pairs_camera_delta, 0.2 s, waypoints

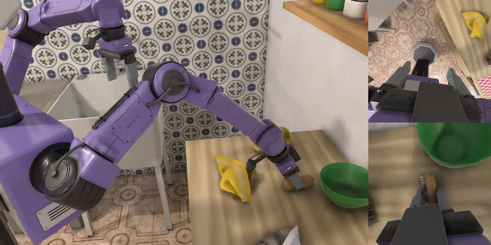R 347 177 942, 57 67 47, 12 50 -86, 35. L -180 -125 881, 8 86 51, 73 30 -62, 94. Camera 684, -8 -86 -51

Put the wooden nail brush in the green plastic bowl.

R: position x=-1 y=-12 z=-7 rotation rx=+0.0 ry=-0.1 rz=+0.1 grip=-10 | L: position x=+1 y=+0 z=+0 rotation rx=+0.0 ry=+0.0 rz=+0.0
